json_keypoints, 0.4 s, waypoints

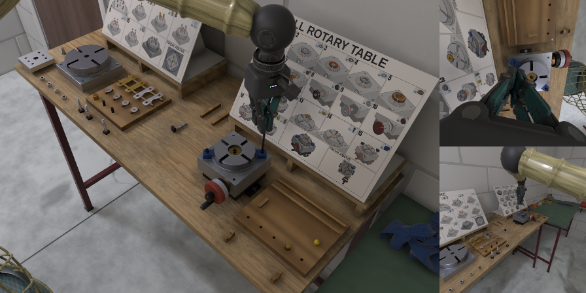R 762 -577 1040, 0 1 -100, -89 46 0, 4. Base. Camera 181 -946 1650, 53 45 -71, 65 -76 0
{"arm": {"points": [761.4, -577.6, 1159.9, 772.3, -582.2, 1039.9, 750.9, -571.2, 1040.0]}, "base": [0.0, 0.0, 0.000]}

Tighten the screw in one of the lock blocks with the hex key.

{"arm": {"points": [765.9, -579.6, 1158.4, 772.3, -586.6, 1038.4, 758.2, -572.4, 1038.5]}}
